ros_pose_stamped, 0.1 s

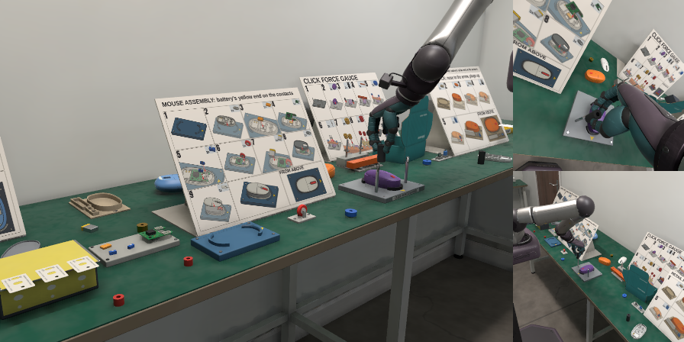R 453 67 933, 0 0 -100, 98 -20 0, 11, tips 14 32 124, 24 59 125, 6 57 125, -10 43 56, -22 42 51. Base. Camera -227 1056 1187, 73 -63 -27, -65 -76 1
pose: {position: {x: 0.4527, y: 0.0671, z: 0.9328}, orientation: {x: -0.775, y: -0.632, z: 0.000, w: 0.003}}
gripper: {position: 0.0108}
thumb: {thumb_x: 0.0140, thumb_y: 0.0318, thumb_z: 0.1239}
index: {index_x: 0.0238, index_y: 0.0586, index_z: 0.1248}
middle: {middle_x: 0.0064, middle_y: 0.0567, middle_z: 0.1248}
ring: {ring_x: -0.0100, ring_y: 0.0432, ring_z: 0.0558}
little: {little_x: -0.0218, little_y: 0.0416, little_z: 0.0510}
base: {forward: 0.0000, left: 0.0000, turn_left: 0.000}

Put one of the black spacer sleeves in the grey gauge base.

pose: {position: {x: 0.4562, y: 0.0685, z: 0.9312}, orientation: {x: -0.775, y: -0.632, z: -0.018, w: 0.001}}
gripper: {position: 0.0000}
thumb: {thumb_x: 0.0156, thumb_y: 0.0450, thumb_z: 0.1199}
index: {index_x: 0.0218, index_y: 0.0512, index_z: 0.1222}
middle: {middle_x: 0.0060, middle_y: 0.0506, middle_z: 0.1218}
ring: {ring_x: -0.0101, ring_y: 0.0435, ring_z: 0.0555}
little: {little_x: -0.0211, little_y: 0.0409, little_z: 0.0513}
